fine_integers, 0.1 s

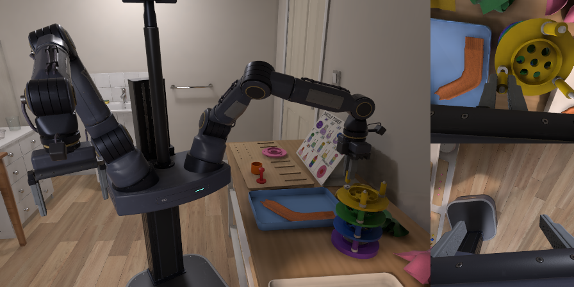R 410 -344 1098, 0 0 -100, 0 -100 0, 110. L 512 443 994, 0 0 -100, 91 -41 0, 14. Base. Camera 1019 -336 1410, -82 46 -34, 50 87 -3
41041,-34446,109817,-31407,-1,31,11000,51227,44301,99440,-26328,-17128,0,1437,0,0,0

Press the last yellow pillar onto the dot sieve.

41053,-34447,109811,-31406,0,37,11000,51327,44293,99074,-26337,-17136,-6,40,-9,1,1
